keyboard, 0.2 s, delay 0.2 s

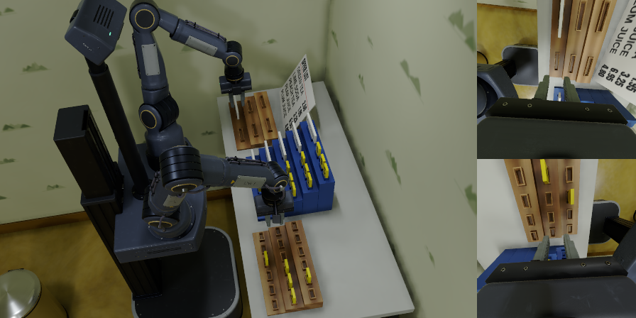R 12 1238 808, 0 100 0, -99 0 -14, 28. L -100 1186 1306, 0 100 0, 99 0 13, 28. Base. Camera 1370, -6 75 65, 100 8 0

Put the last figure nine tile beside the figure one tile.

R> d10 r1 s45
